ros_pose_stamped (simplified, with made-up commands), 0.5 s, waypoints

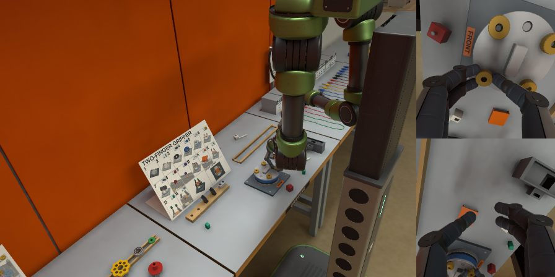R 363 -320 921, 0 0 -100, -86 -51 0, 27, tips 0 -23 146, 12 21 146, -12 22 146. L 306 -88 875, -2 1 -100, 99 17 -2, 16, tips 0 17 145, 12 -16 146, -12 -17 146. Base. Camera -293 983 1883, 57 -60 -56, -76 -64 -10
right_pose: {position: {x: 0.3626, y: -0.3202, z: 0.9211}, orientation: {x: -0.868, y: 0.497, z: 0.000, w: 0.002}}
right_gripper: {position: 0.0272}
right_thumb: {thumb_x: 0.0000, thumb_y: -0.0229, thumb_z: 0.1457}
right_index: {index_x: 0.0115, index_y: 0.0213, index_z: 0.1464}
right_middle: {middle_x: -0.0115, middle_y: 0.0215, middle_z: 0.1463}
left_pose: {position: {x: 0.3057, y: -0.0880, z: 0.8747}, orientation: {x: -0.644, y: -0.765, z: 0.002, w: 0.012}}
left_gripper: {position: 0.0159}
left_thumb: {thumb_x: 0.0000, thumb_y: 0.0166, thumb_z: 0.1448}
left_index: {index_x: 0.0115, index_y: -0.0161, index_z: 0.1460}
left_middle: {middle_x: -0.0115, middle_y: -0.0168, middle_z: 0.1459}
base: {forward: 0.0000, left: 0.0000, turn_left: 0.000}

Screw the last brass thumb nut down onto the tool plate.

right_pose: {position: {x: 0.3624, y: -0.3203, z: 0.9212}, orientation: {x: -0.868, y: 0.497, z: 0.000, w: 0.001}}
right_gripper: {position: 0.0269}
right_thumb: {thumb_x: 0.0000, thumb_y: -0.0222, thumb_z: 0.1456}
right_index: {index_x: 0.0115, index_y: 0.0211, index_z: 0.1467}
right_middle: {middle_x: -0.0115, middle_y: 0.0213, middle_z: 0.1462}
left_pose: {position: {x: 0.3059, y: -0.0897, z: 0.8744}, orientation: {x: -0.916, y: -0.401, z: 0.001, w: 0.003}}
left_gripper: {position: 0.0010}
left_thumb: {thumb_x: 0.0000, thumb_y: 0.0081, thumb_z: 0.1419}
left_index: {index_x: 0.0115, index_y: -0.0121, index_z: 0.1448}
left_middle: {middle_x: -0.0115, middle_y: -0.0118, middle_z: 0.1442}
base: {forward: -0.0001, left: 0.0000, turn_left: 0.000}
